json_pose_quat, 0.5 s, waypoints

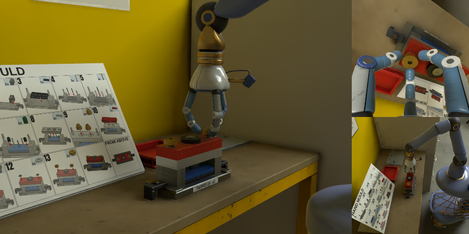R 454 136 119, 1 0 -100, -2 100 0, 33, tips 0 -25 146, 22 12 146, -21 12 146. Base. Camera -137 834 295, 70 -70 -16, -71 -71 1
{"arm": {"position": [0.454, 0.136, 0.119], "rotation": [0.007, -0.012, 1.000, -0.002], "gripper": 0.033, "thumb": [0.000, -0.025, 0.146], "index": [0.022, 0.012, 0.146], "middle": [-0.021, 0.012, 0.146]}, "base": [0.000, 0.000, 0.000]}

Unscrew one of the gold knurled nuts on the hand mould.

{"arm": {"position": [0.454, 0.136, 0.118], "rotation": [0.006, 0.538, 0.843, 0.001], "gripper": 0.035, "middle": [-0.022, 0.012, 0.146]}}
